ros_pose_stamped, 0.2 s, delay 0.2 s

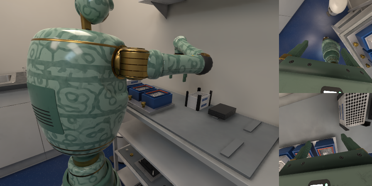R 557 -244 176, 0 1 -100, -35 -93 -1, 99. L 380 345 219, 0 0 -100, 29 -96 0, 110. Base. Camera -368 -533 400, 80 50 -33, 53 -85 1
right_pose: {position: {x: 0.5569, y: -0.2436, z: 0.1758}, orientation: {x: -0.984, y: 0.180, z: 0.000, w: 0.003}}
right_gripper: {position: 0.0990}
left_pose: {position: {x: 0.3802, y: 0.3452, z: 0.2187}, orientation: {x: -0.989, y: -0.145, z: -0.002, w: 0.001}}
left_gripper: {position: 0.1100}
base: {forward: 0.0000, left: 0.0000, turn_left: 0.000}

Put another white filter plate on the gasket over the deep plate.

right_pose: {position: {x: 0.5648, y: -0.3419, z: 0.1737}, orientation: {x: -0.983, y: 0.181, z: -0.001, w: 0.000}}
left_pose: {position: {x: 0.3802, y: 0.3454, z: 0.2186}, orientation: {x: -0.989, y: -0.145, z: -0.002, w: 0.001}}
base: {forward: 0.0000, left: 0.0001, turn_left: 0.000}
